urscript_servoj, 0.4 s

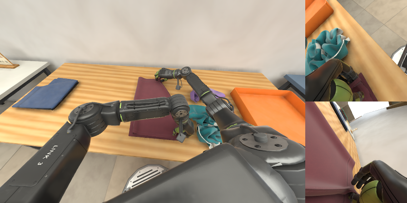R joints 42 38 -25 60 98 -49 -86, 662 -315 31, 56 13 -82, 43 80 42, 16, tips 15 31 124, 21 62 125, 4 62 125, -12 60 122, -28 63 109. L joints 74 -20 -92 86 79 -73 -13, 230 -224 29, 15 27 -95, 45 84 31, 17, tips 15 -30 125, 21 -62 125, 4 -62 125, -12 -61 122, -28 -63 109. Torso joints 365. Base. Head -22 50. Camera 94 -32 529, 59 -24 -77, -38 -93 0
servoj([0.7375, 0.6696, -0.4318, 1.0507, 1.7037, -0.8501, -1.5050]) # right
rq_move(213) # right
set_thumb([0.015, 0.031, 0.124]) # right
set_index([0.021, 0.062, 0.125]) # right
set_middle([0.004, 0.062, 0.125]) # right
set_ring([-0.012, 0.060, 0.122]) # right
set_little([-0.028, 0.063, 0.109]) # right
servoj([1.2939, -0.3429, -1.6104, 1.5059, 1.3711, -1.2824, -0.2197]) # left
rq_move(211) # left
set_thumb([0.015, -0.030, 0.125]) # left
set_index([0.021, -0.062, 0.125]) # left
set_middle([0.004, -0.062, 0.125]) # left
set_ring([-0.012, -0.061, 0.122]) # left
set_little([-0.028, -0.063, 0.109]) # left
set_torso([0.365])
set_base([0.000, 0.000, 0.0000])
set_head([-0.3857, 0.8731])

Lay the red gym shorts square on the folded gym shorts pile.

servoj([0.7669, 0.7029, -0.4774, 1.0819, 1.6406, -0.8685, -1.4277]) # right
rq_move(178) # right
set_thumb([0.015, 0.024, 0.124]) # right
set_index([0.021, 0.070, 0.125]) # right
set_middle([0.004, 0.070, 0.125]) # right
set_ring([-0.012, 0.070, 0.122]) # right
set_little([-0.027, 0.072, 0.109]) # right
servoj([1.2773, -0.3255, -1.5918, 1.5257, 1.3645, -1.2480, -0.2258]) # left
rq_move(178) # left
set_thumb([0.015, -0.024, 0.125]) # left
set_index([0.021, -0.070, 0.125]) # left
set_middle([0.004, -0.070, 0.125]) # left
set_ring([-0.012, -0.070, 0.122]) # left
set_little([-0.028, -0.072, 0.109]) # left
set_base([0.000, 0.000, -0.0002])
